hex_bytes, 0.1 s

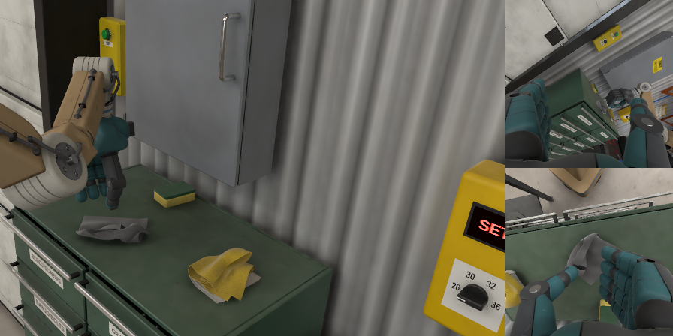R -280 531 1005, 7 100 -4, -61 8 79, 42, tips 0 -35 180, 43 33 183, 14 33 183, -14 33 183, -43 33 183. L -847 534 1086, 89 3 46, 25 -87 -43, 156, tips 0 96 180, 43 -93 184, 14 -93 184, -14 -93 184, -43 -93 184. Camera 634, 4 40 92, 100 -9 0

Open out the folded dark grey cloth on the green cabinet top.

7E980782281C8358C3C498008467E28007DF7F28007DF7F28007DF7F28007DF7F27FE8047FD800800800000800800800800800800800800800800800800800800800
